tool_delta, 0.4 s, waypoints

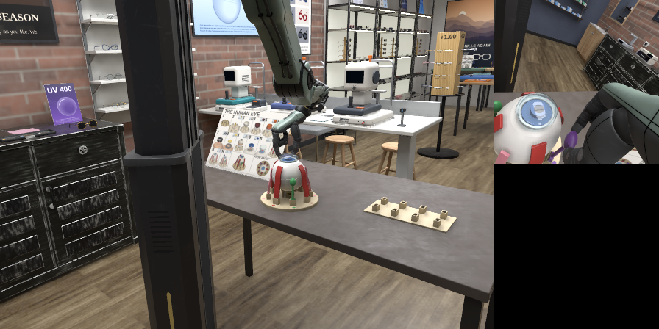R 129 362 1310, -1 99 -10, -100 -2 -6, 15, tips 19 31 148, 21 76 150, 8 54 76, -13 51 67. Base. Camera 1314, -1 29 96, 100 4 0

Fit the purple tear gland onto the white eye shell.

R499500512500500501501t500499500i500501500m500499501r500499501 B500500500
